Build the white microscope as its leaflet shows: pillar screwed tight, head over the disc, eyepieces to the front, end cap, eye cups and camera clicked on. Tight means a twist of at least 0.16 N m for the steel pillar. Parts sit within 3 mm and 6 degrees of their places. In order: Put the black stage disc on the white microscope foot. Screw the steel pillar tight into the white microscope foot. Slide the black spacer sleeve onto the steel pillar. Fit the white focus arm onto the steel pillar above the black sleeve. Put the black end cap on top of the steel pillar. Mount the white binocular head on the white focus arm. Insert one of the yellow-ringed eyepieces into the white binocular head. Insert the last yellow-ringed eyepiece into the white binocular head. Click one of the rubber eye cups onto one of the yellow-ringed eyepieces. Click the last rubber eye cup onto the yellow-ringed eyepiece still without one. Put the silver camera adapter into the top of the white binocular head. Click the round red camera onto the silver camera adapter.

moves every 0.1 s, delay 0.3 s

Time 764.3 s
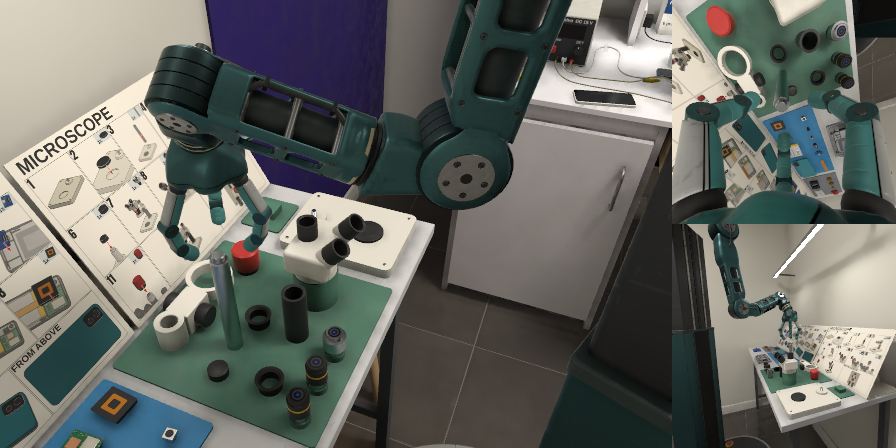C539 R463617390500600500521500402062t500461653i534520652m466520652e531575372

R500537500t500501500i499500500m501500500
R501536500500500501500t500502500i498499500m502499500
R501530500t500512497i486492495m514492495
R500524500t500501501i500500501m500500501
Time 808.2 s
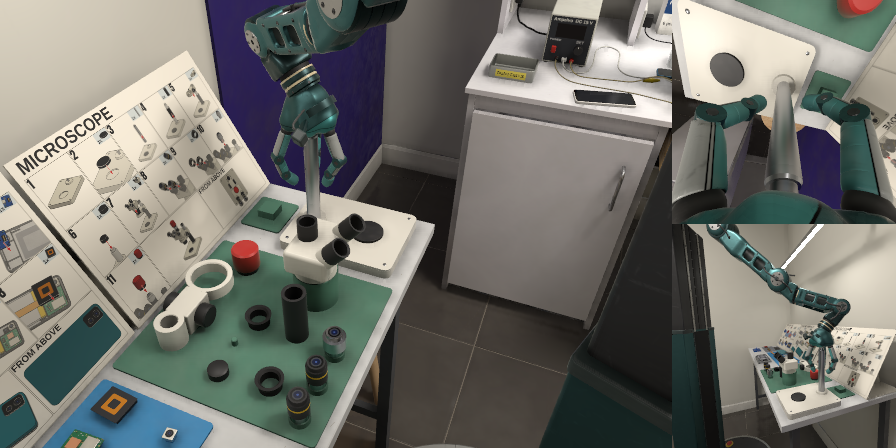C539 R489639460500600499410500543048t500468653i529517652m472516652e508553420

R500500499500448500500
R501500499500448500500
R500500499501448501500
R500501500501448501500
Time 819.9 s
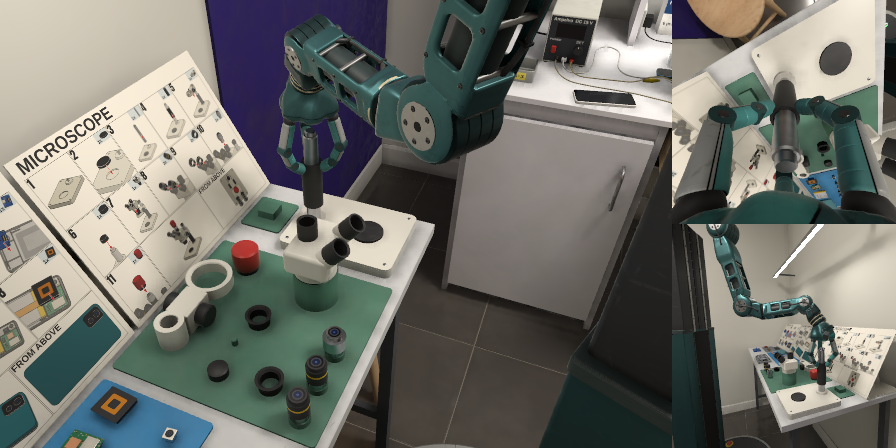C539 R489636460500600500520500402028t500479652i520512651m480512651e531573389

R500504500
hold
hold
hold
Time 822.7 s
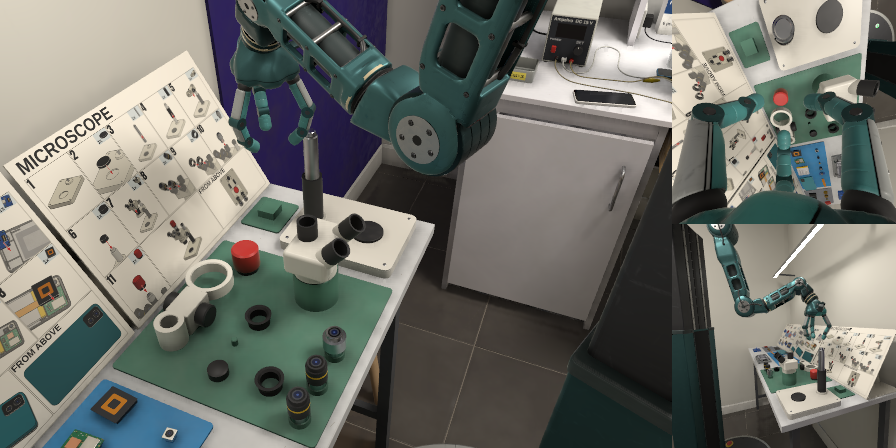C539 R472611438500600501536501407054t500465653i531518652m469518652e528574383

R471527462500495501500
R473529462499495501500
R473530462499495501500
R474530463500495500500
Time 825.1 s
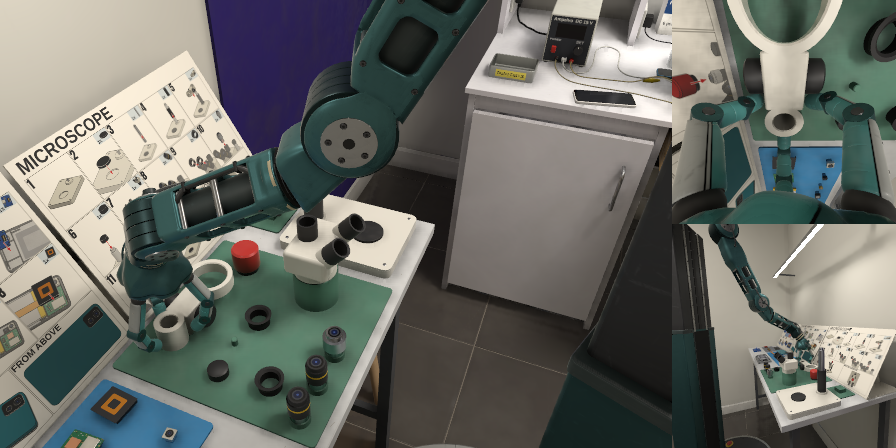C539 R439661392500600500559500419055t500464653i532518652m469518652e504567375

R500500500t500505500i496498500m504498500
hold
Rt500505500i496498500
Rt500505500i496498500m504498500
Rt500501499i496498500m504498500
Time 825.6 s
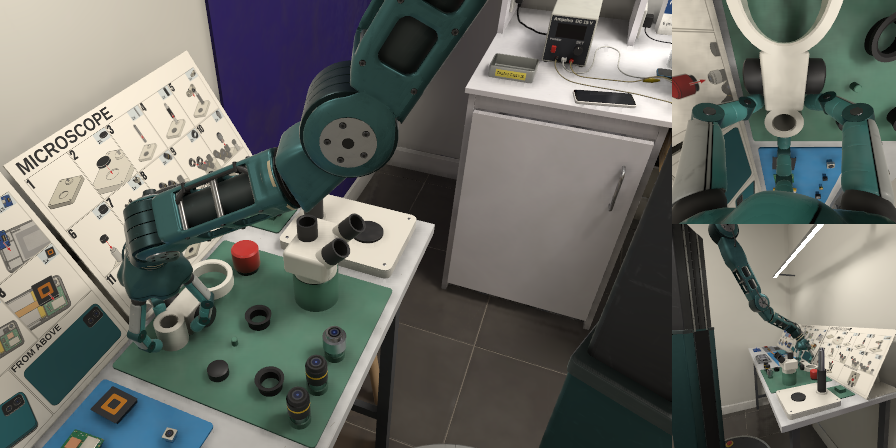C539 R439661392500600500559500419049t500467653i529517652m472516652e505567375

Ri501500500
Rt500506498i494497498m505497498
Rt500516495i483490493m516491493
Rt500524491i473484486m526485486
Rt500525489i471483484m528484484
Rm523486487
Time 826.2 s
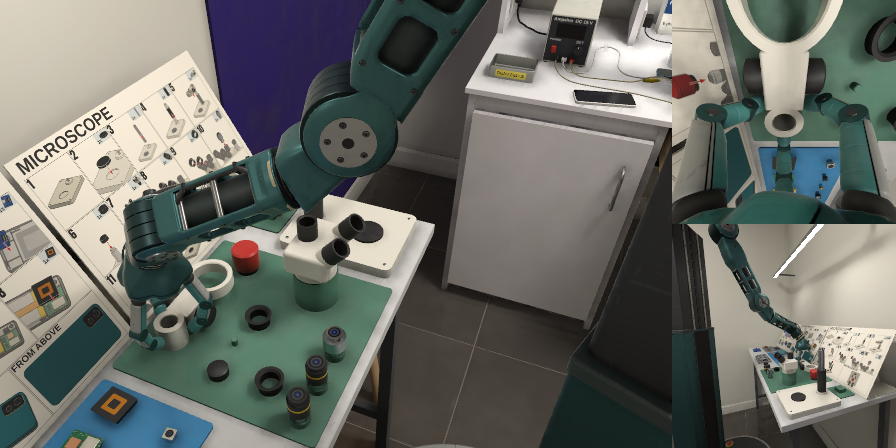C539 R439661392500600500559500419044t500470652i527516652m475515652e505567375

R500495500500501500500
R500488500500502500500t500522490i472483484
R501477501500506500500i472483484
R503467504501511500500
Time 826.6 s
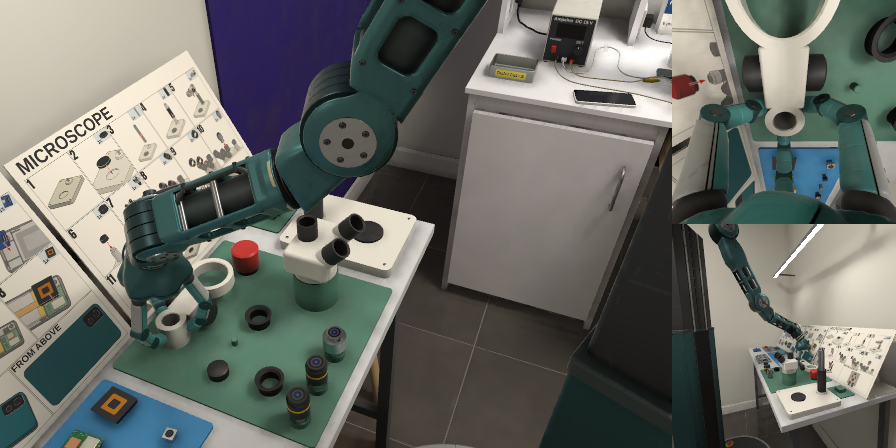C539 R439660392500600500559500419037t500473652i525515652m479512651e505567375

R507458508501514499500
R512454513500517499500
R516454520500519499500
R519457525501519498500i472483484
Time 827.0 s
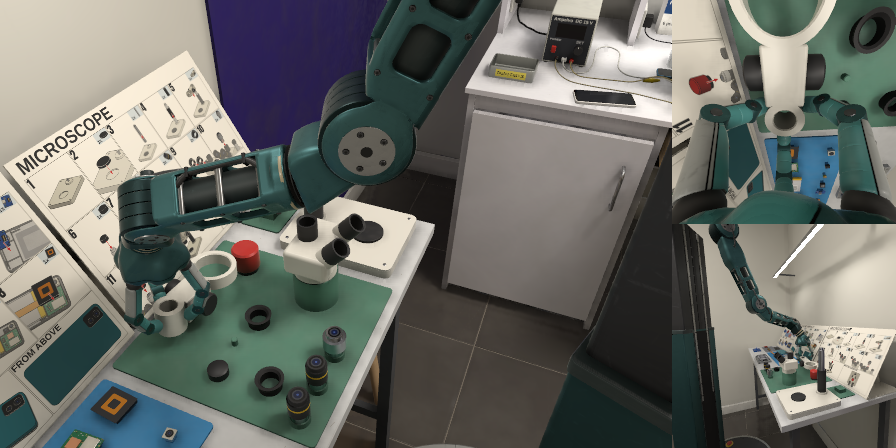C539 R440647394500600500547500412037t500473652i525515652m479512650e512570374

R522460529501519498500i472482484
R525462532501520498500i473482484
R528465535501520498500i473482484m522488488
R529468538501519498500i473482484m522488488
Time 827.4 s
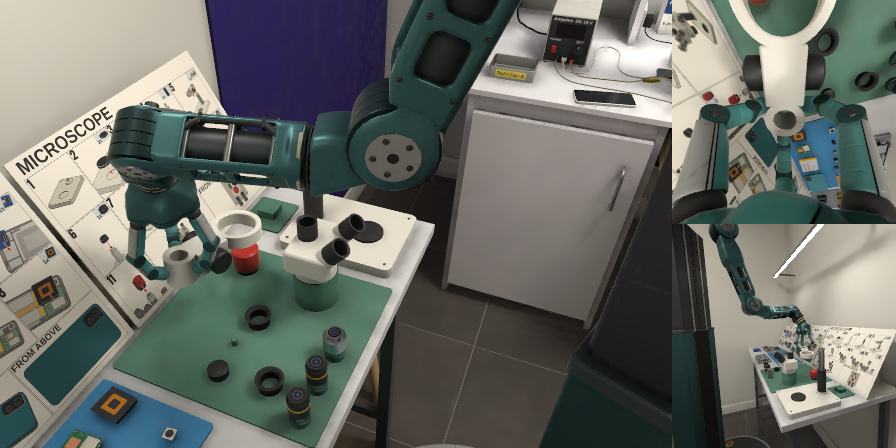C539 R448629404500600500520500402037t500473652i525515652m479512650e517572376

R531471540501519498500i473482484m522488488
R531474541501519498500i473482484m522488488
R531476542501519498500i473482484m522488488
R531479543501520498500i473481484
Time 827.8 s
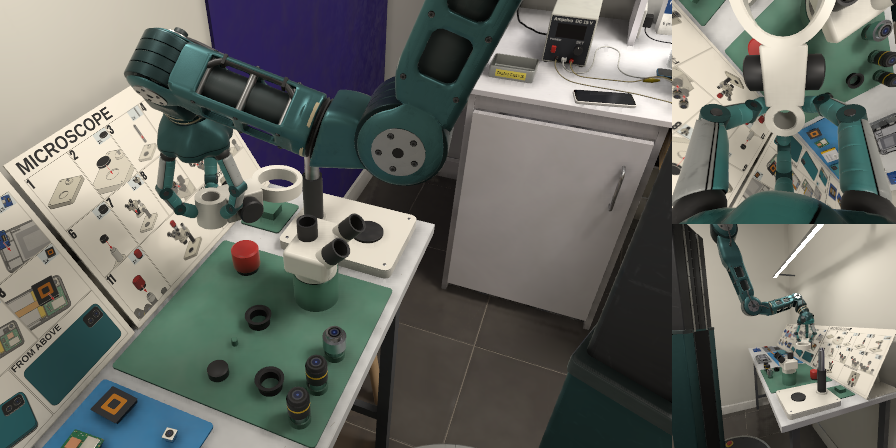C539 R459617417501600499495499400037t500473652i525515652m479512650e519572381

R531482544501520497500i473481484
R531486544501519497500i473481484
R529491543501517497500i473481484
R527496539501515498500i473481484
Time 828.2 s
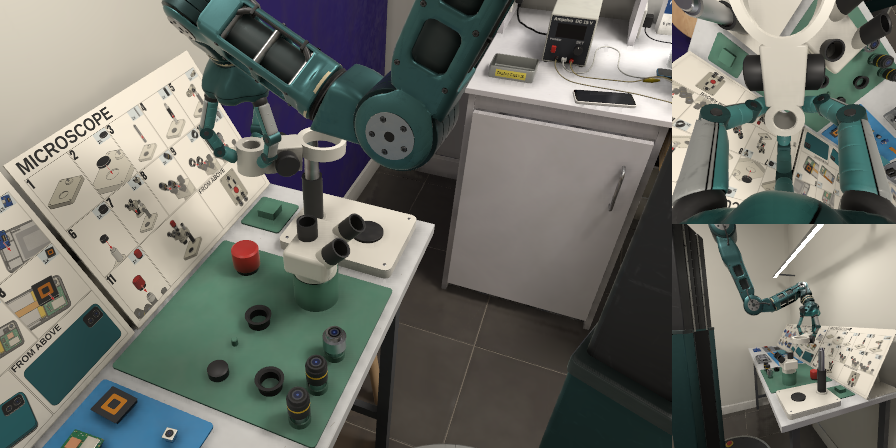C539 R472608435502600499467500406037t500473652i525515652m479512650e519571388

R522499533501512498500i473481484m522488489
R518501526501509498500i473481484m522488489
R513503519501507498500i473480484m522488489
R508505512501504498500i473480483m522488489
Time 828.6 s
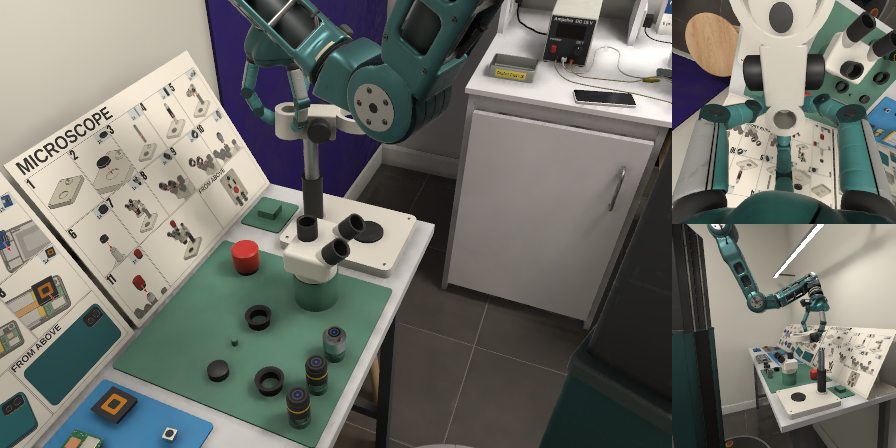C539 R485605452504600498445501416037t500473652i525515652m479512650e518568396

R504504506501502498500i473480483m522488489
Ri473480483m522488489
Ri473480483m522488489
Ri473480483m522489489
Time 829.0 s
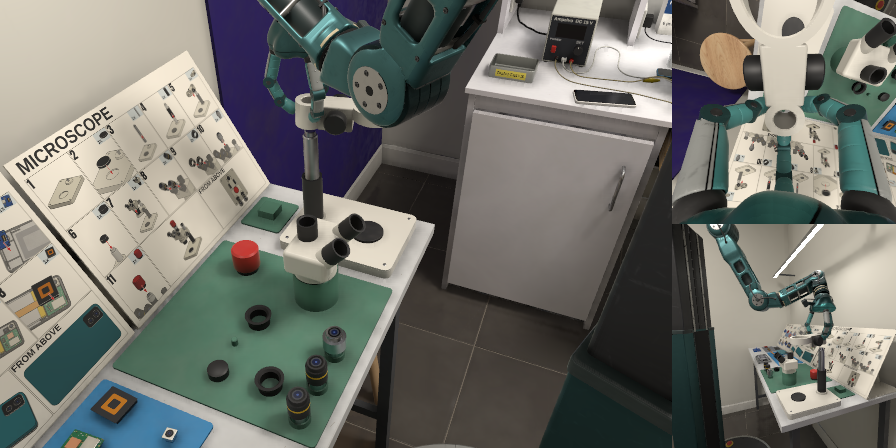C539 R489607460506600498438502422037t500473652i525515652m479512650e518567400

R500499499500500499500t501523490i473480483m522489489
R499501500500501498500t501523490i473480483m522489489
R498503500500502497500t501522490i473480483m521489490
R498506500501502497500t501522490i473480483m521489490
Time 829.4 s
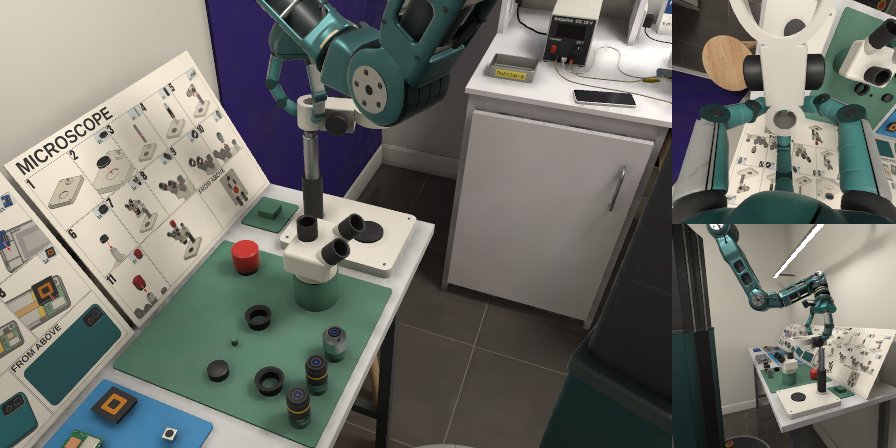C539 R490607460506600499438503422037t500473652i525515652m479512650e518567399

R499508500501501497500t501523490i473479483m521489490
R499510499t501523489i473479482m521489489
R500512499t501522490i473479483m521489490
R500517499499503500500t501522490i474480483m521489490
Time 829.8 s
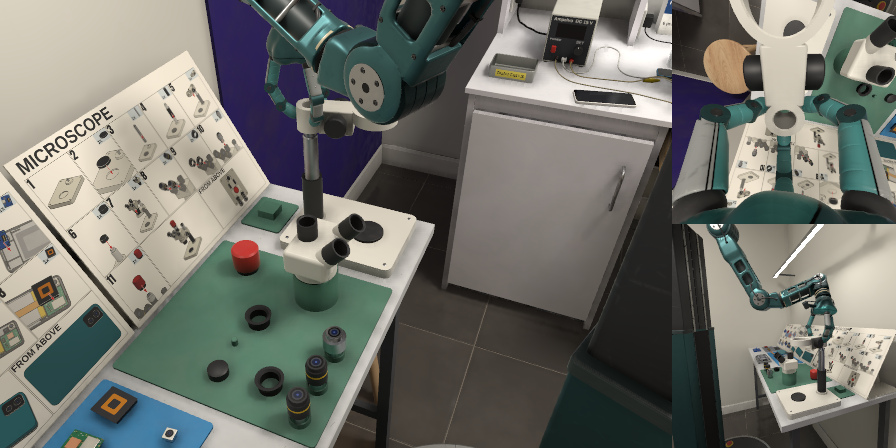C539 R489610460509600500436506423037t500473652i525515652m479512650e517567400

R501523500499508500500t501522490i474479483m521489490
R501526500500511499500t501522490i473479482m521489490
R500527500500513499500t501522490i473479482m521489490
R500525500500512499500t501523489i474479482m521490490
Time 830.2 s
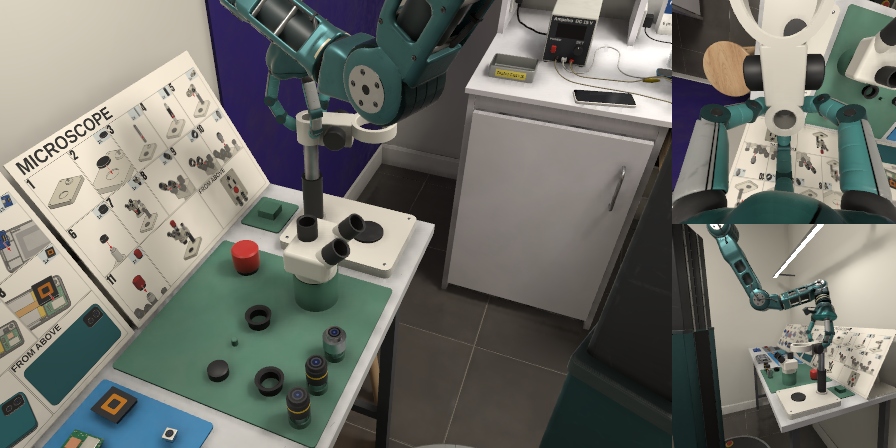C539 R489618460510600498432505427037t500473652i525515652m479512650e517567400

R501520500500510500500t501522489i474479482m520490490
R501514500500506500500t501522490i474479483m520490491
R500510500t501522489i474479483m520490490
R500506499500501499500t501522490i474479483m520490491
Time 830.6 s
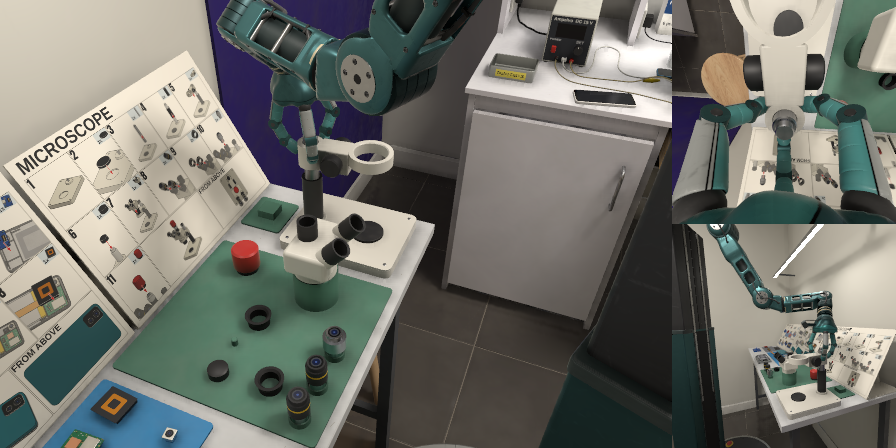C539 R489629460510599497422506438037t500473652i525515652m479512650e514565403

Rt501522490i474479483m520490491
Rt501522490i474479483m520490491
Rt501522490i474479483m520490491
Rt501522490i474479483m520490491
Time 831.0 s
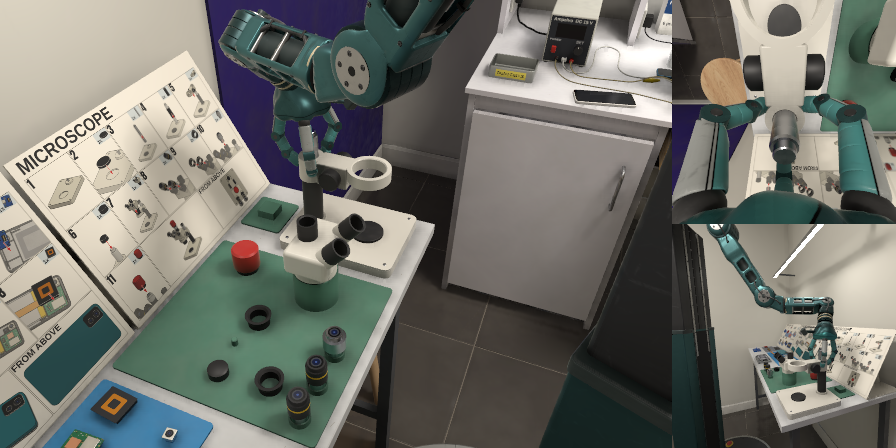C539 R489633460510599497419506442037t500473652i525514651m479512650e513564404

R501501500500500500500t500512495i486489493m510495496
Rt500501500i499500500m501500500
R500500500t500499500i501500500m499500500
Rt500498500i501501500m499501500
Ri501501500m499501500
Rt500498500i502501500m498501500
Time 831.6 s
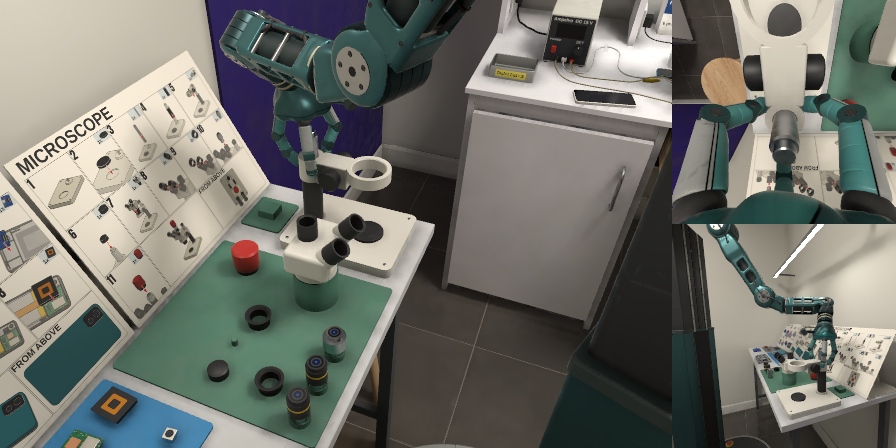C539 R489633460509600497419506442040t500472652i526515652m478513651e513564404

R501494499t500494500i504502500m494503501
R501485499t500493500i505503500m494504501
R500475500t500496500i503502500m495503501
R499466500i500500501
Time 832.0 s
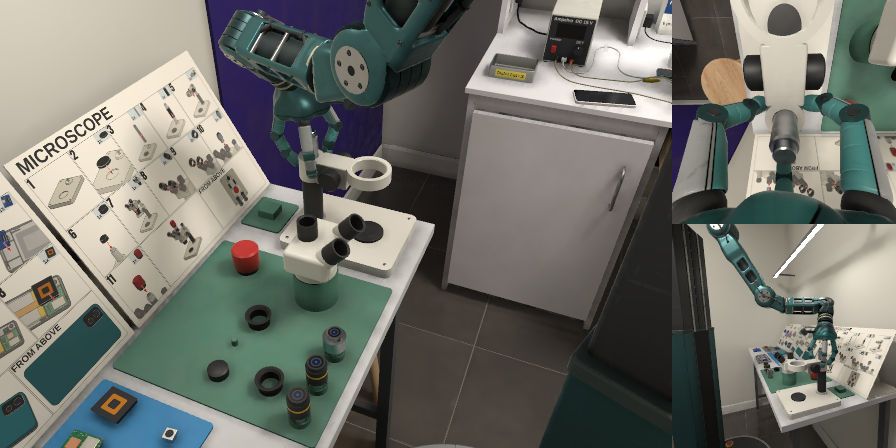C539 R489633460510599497419506442045t500469652i529516652m476514651e514564404

R500463500i499499500
R500467500499499500500
R500474497499496500500
R499482492499492500500m499501500
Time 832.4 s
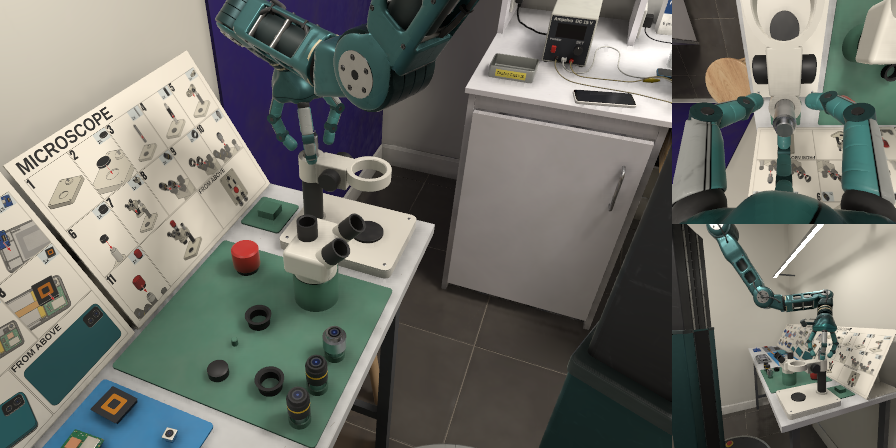C539 R489621460509600497419506442055t500464652i532518653m470517652e514565403

R498490483499489501500
R497495473499487502500
R494501462499485502500
R491507454499485501500
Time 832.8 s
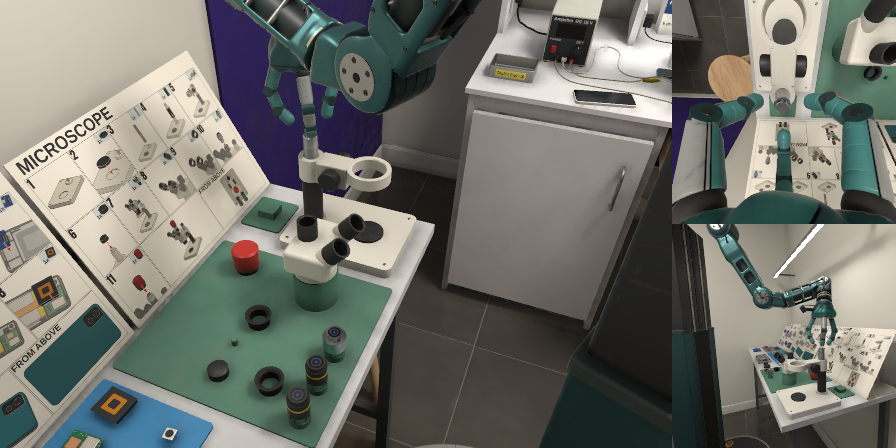C539 R489611458509600497424505435054t500464652i531518652m470518652e516567400

R488512450499485501500
R486516450499486502500
R483520452499488502500
R482522454500489502500
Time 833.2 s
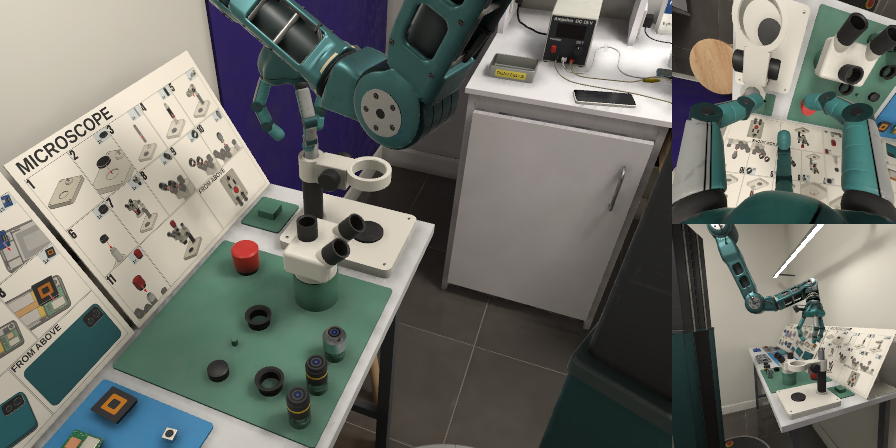C539 R486612441508600498440503420055t500464652i531518652m469518652e522572387

R481524455499490502500
R481526455499491501500
R480527456499491501500
R480528458499492502500
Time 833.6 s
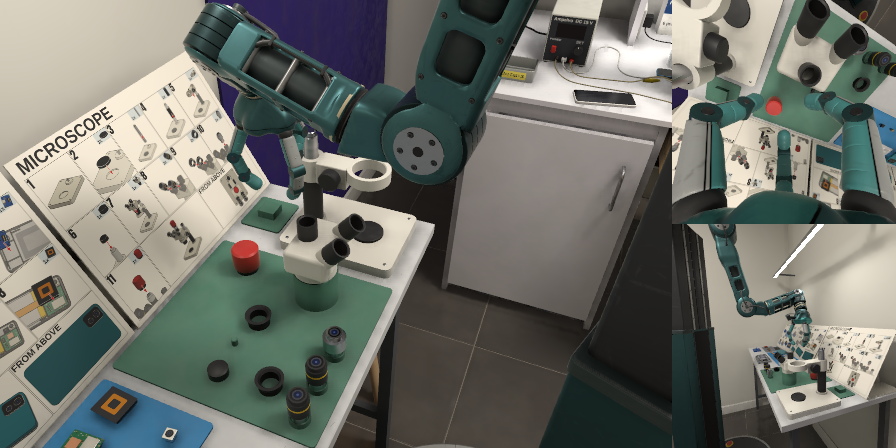C539 R478621420505600499455502411055t500464652i531518652m469518652e527574378

R480529459499493502500
R480530459500493502500
R481531460500493502500
R482530462499493502500
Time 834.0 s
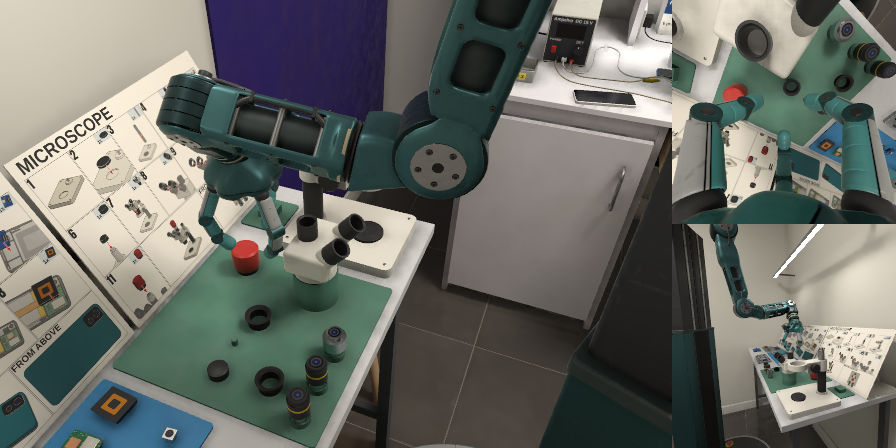C539 R468634399504600499468501405055t500464652i531518652m469518652e526574374

R485528467499493501500
R487525473500494501500
R491521480500495502500
R495518487499495502500
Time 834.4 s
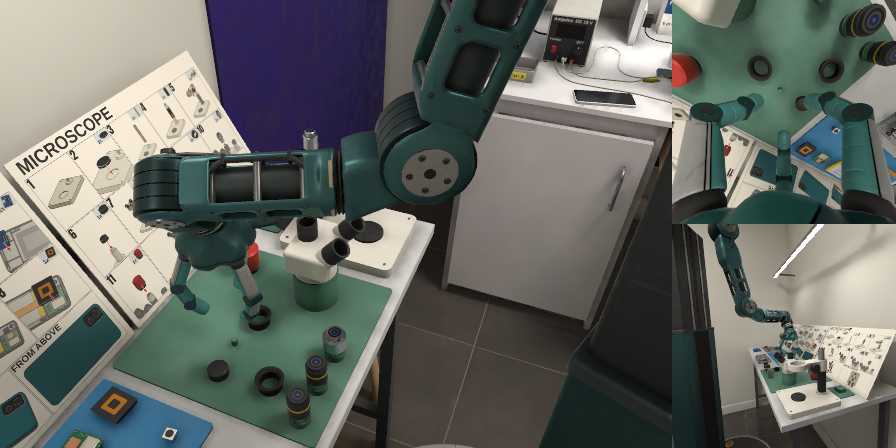C539 R461647383502600500479501402055t500464652i531518652m469518652e519572370

R498512493499496501500
R499505498
hold
hold
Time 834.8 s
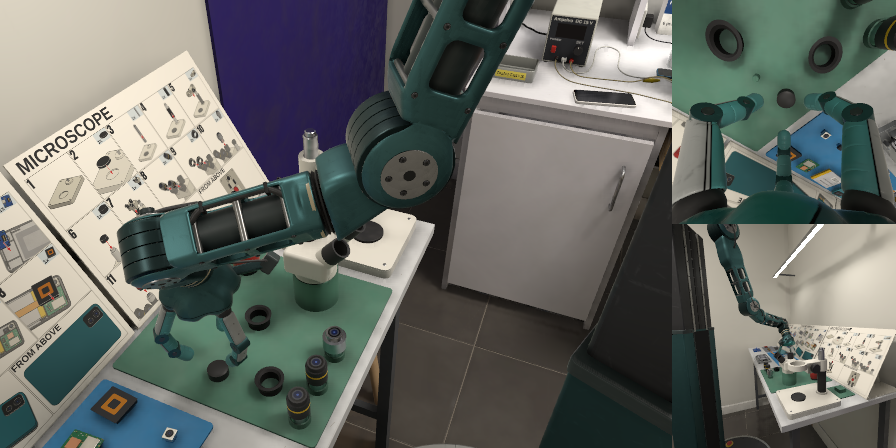C539 R458655377501600500485500401055t500464652i531518652m469518652e515571368

R500500500
R500504500t500504500i496498500m503498500
R500512500
R500516500t500504500m503498500
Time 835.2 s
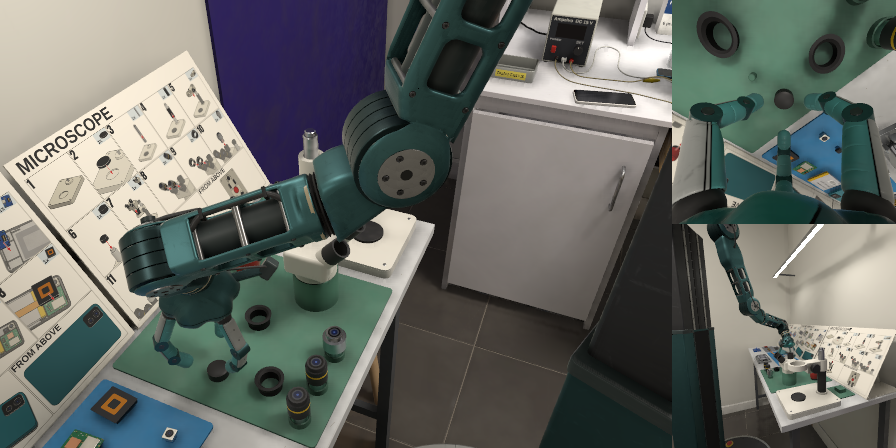C539 R458655377500600500486500401055t500464652i531518652m469518652e515571368

R500517500t500504500i497498500m503498500
R499515500t500500501i499500500m500500501
R500511500t500506499i492495498m507496498
R500506500t500502500i499499500m501499500
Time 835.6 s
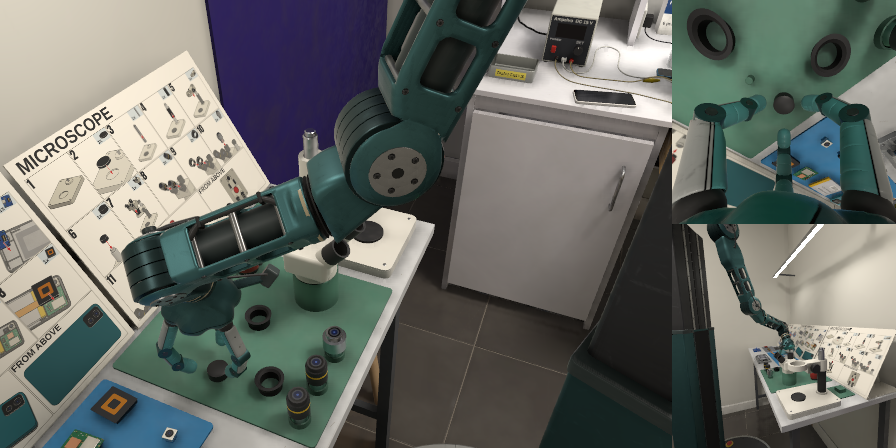C539 R458660377501600500486500401047t500468652i527516652m472516652e511570368

Rt500506498i494496498m507496498
Rt500499500i502501501m499501501
R500500500
Rt500497501
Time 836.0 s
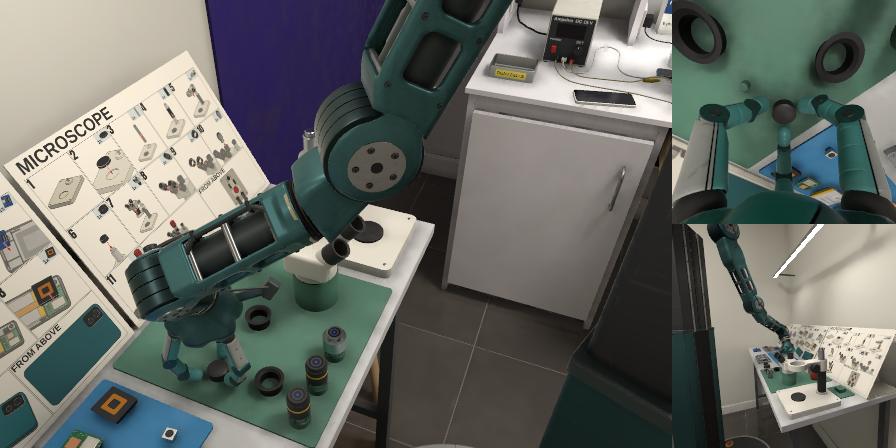C539 R458665377500600500486500401035t500474651i522513651m477513651e508568367

hold
Rt500504500i496498500m504498500
Rt500504500
Rt500504500
Rt500504500i496498500m504498500
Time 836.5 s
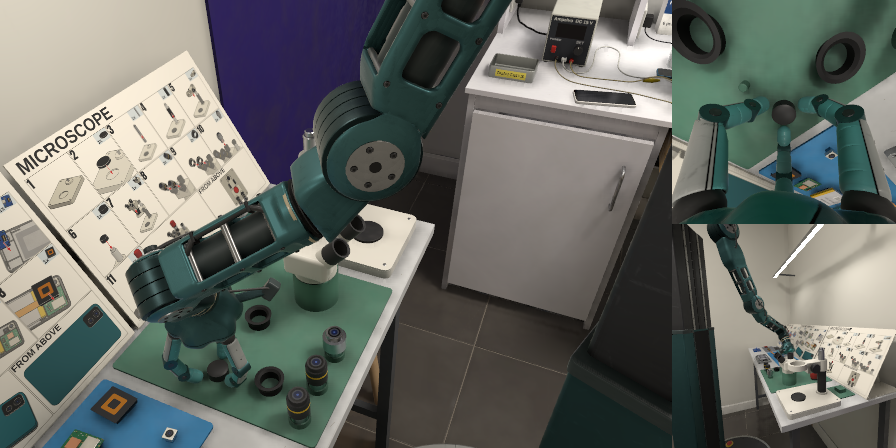C539 R458665377500600500486500401040t500471652i524514652m475514652e508568367

Rt500504500i496498500m504498500
Rt500504500
Rt500499500i501500500m504498500
Rt500504498i494497497m505497497
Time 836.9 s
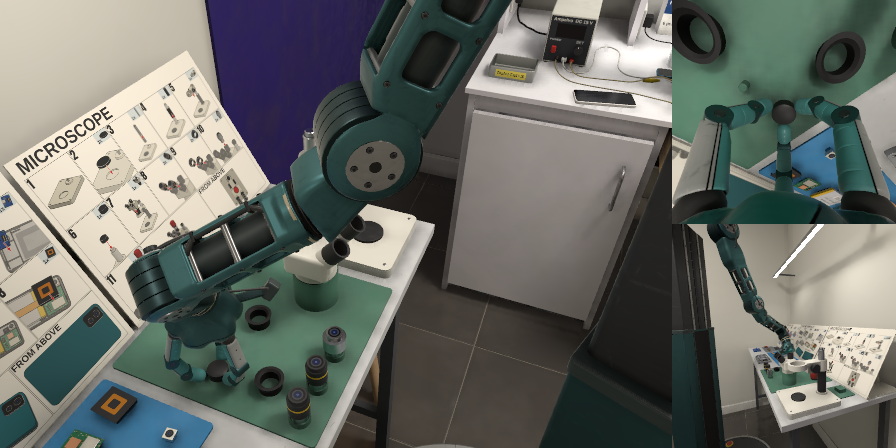C539 R458665377500600500486500401029t500477652i520511652m480512652e508568367

Rt500513494i483490491m516491491
Rt500518492i478487488m519489488
Rt500516493i480488489m518489490
hold
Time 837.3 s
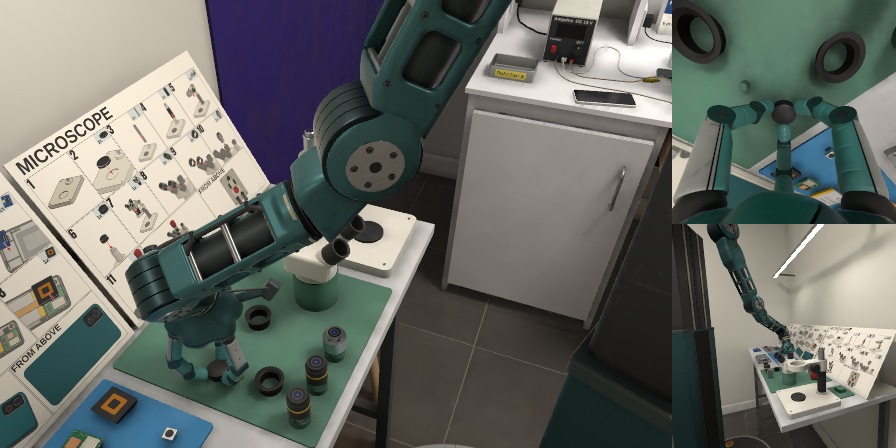C539 R458665377500600500486500401024t500479652i518510652m483510651e508568367

hold
R501494502
R502487505
R506480513500499500500
R509475520
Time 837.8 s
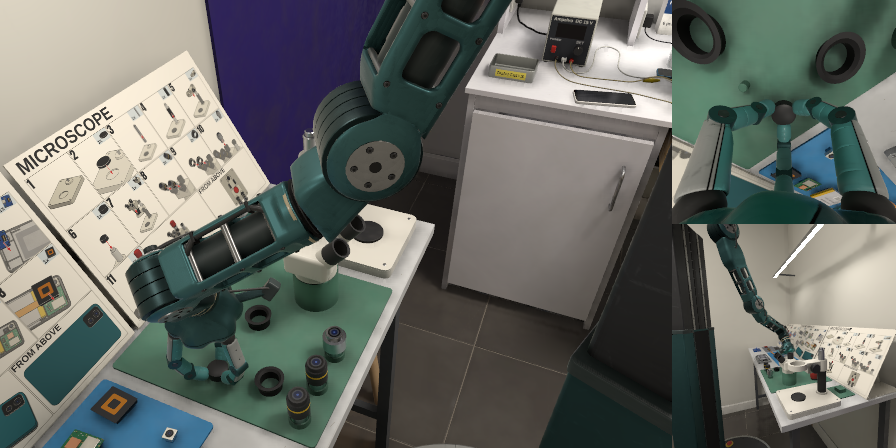C539 R458664377500600500486500401024t500479652i518510652m483510651e509569367

R512470527500499500500t500517492i479487488m519489489
R513465532t500519490i477486485m522487487
R514463536500499500500t500521489i474484483m524486485
R514462538t500522489i473483482m525485484
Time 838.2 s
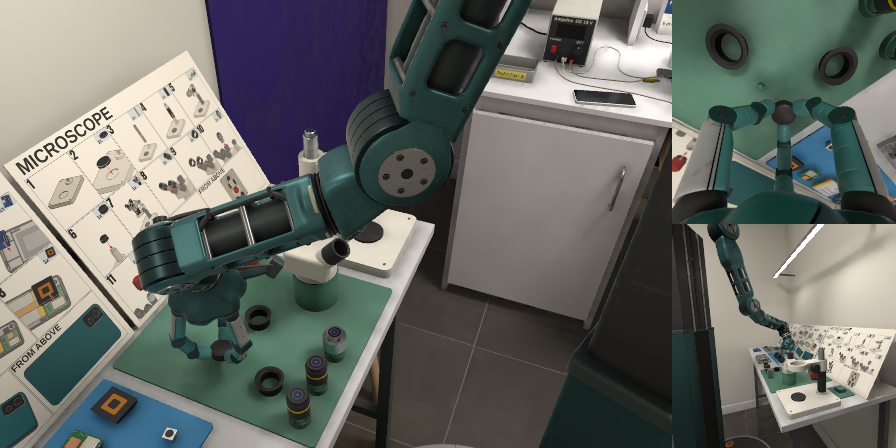C539 R460655383500600500487500401024t500479652i518510652m483510651e521573371

R514463538501499500500i473483482
R515464539i473483482
R515465540501499500500
R515467541
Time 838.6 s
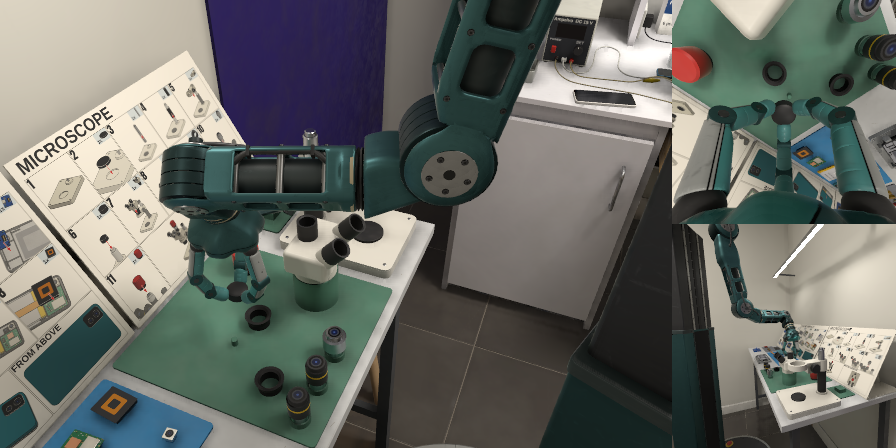C539 R467637400500600500488500401023t500479652i517510652m484509651e531575374

R515469542500499499500
R515470543
R515472545501499499500i473483482
R516475546i473483482
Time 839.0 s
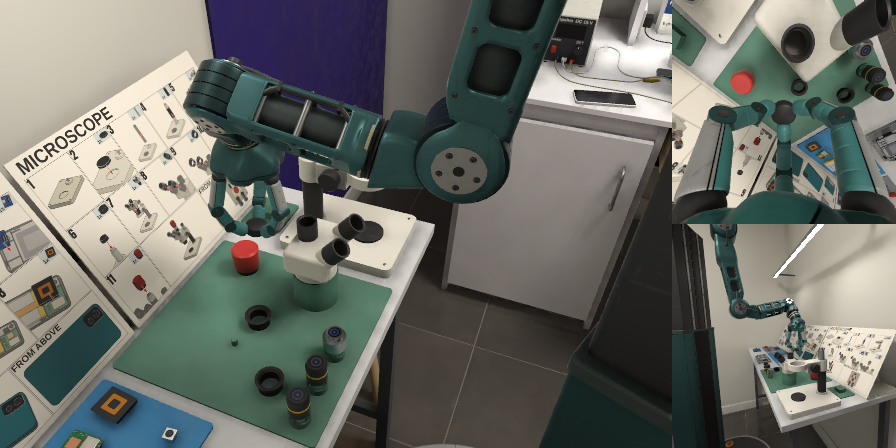C539 R473624415500600500489500401023t500479652i517510652m484509651e533575376

R517480547501499500500i473483482
R517484547t500520490i476484484m522487486
R516490544501499500500t500515493i481487489m517490491
R515495539t500518492i478486487m520489489
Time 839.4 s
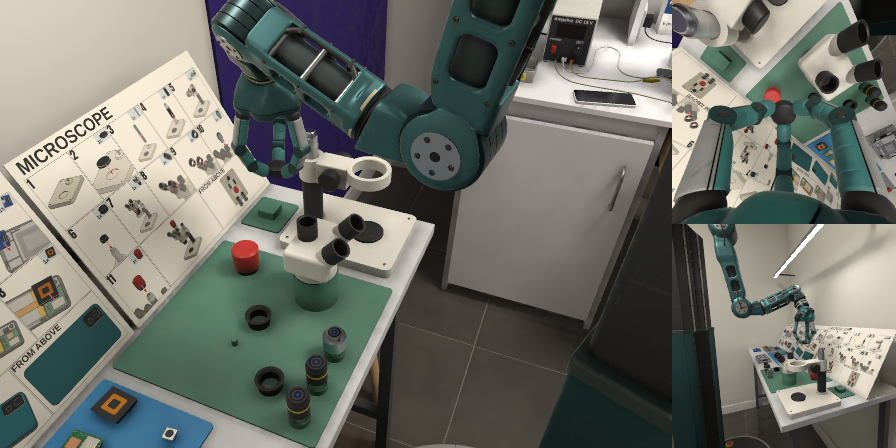C539 R480613435500600500490500400023t500479652i517510652m484509651e530574382

R513500532500499499500t500520490i476484484m522487486
R510502525t500519490i477485485m521488487
R507504517501499500500t500516492i480486488m518489490
R505506509i481487489m517490491
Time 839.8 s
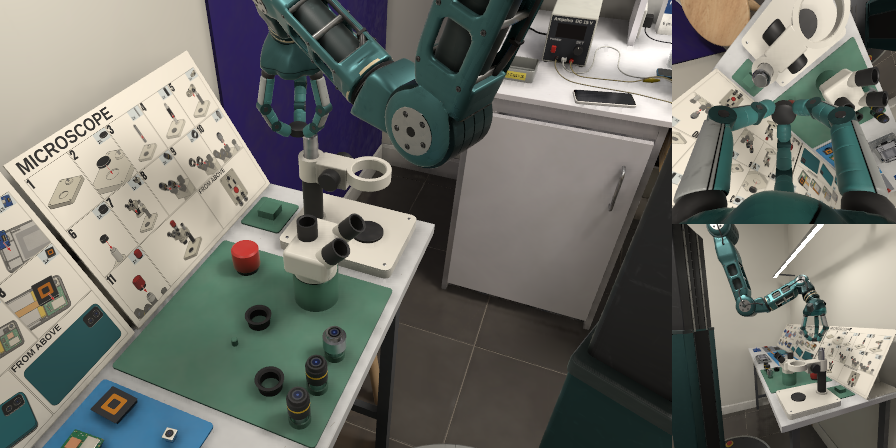C539 R488609454501600499492499400023t500479652i517510652m483510651e527572390

R502505503i481487489
Ri481487489
Ri481487488
Rt500515493i481487488
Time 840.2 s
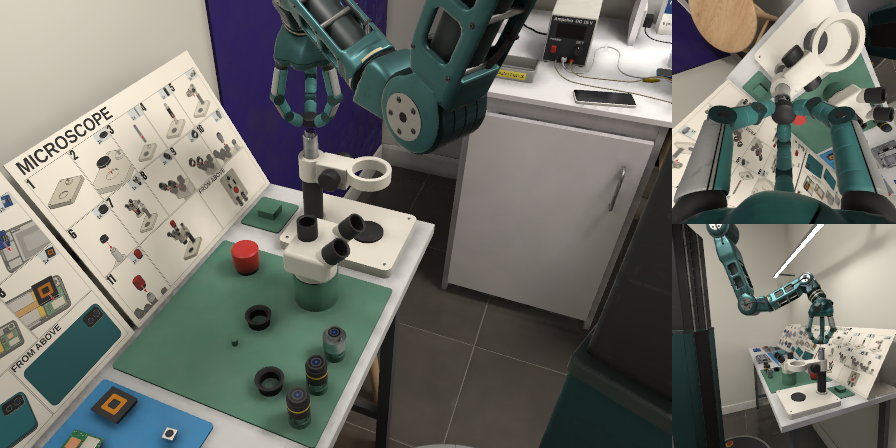C539 R490611459501600500493500400024t500479652i518510652m483510651e527572392

Ri481487489
R500504500i481487488
R500509500i481486488
R500511500i481486488
